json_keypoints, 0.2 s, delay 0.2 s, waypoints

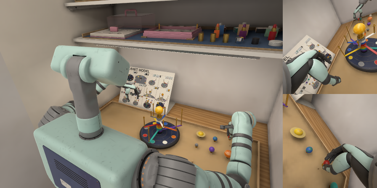R 604 -323 78, 0 0 -100, 97 26 0, 11, tips 13 27 104, 21 50 105, 5 51 105. L 531 235 196, -9 -15 -99, -87 50 0, 32, tips 13 -9 105, 13 -69 105, 5 -36 63. Base. Camera -220 -345 737, 72 50 -48, 54 -84 -6
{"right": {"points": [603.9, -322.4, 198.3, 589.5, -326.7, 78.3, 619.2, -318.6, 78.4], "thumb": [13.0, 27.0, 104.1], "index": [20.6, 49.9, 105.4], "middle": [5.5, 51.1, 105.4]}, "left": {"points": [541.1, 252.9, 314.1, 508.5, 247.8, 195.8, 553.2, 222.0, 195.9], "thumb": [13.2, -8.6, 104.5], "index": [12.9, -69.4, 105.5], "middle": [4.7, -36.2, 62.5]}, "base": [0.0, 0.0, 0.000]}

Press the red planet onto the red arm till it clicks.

{"right": {"points": [590.0, -300.4, 231.7, 580.4, -302.1, 111.7, 599.7, -296.9, 111.7], "thumb": [14.0, 44.0, 98.1], "index": [18.5, 40.9, 102.4], "middle": [4.5, 42.1, 101.4]}, "left": {"points": [541.0, 253.1, 314.1, 507.9, 247.9, 195.8, 553.7, 221.9, 195.9], "thumb": [13.3, -7.7, 104.5], "index": [13.0, -69.5, 105.5], "middle": [4.7, -36.2, 62.6]}, "base": [0.1, 0.2, 0.000]}
